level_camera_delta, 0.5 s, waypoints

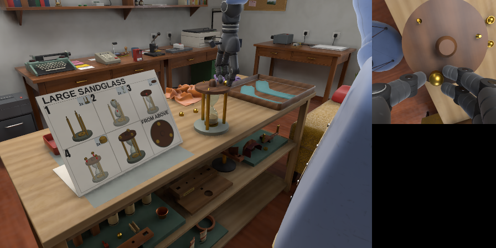R 162 275 971, 0 100 0, -30 0 95, 24, tips 0 -24 177, 15 23 178, -15 23 178. Base. Camera 493, 0 44 90, 100 1 0

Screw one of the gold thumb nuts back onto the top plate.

R500503500500500500499t500500500i500499500m500500500 B500500500
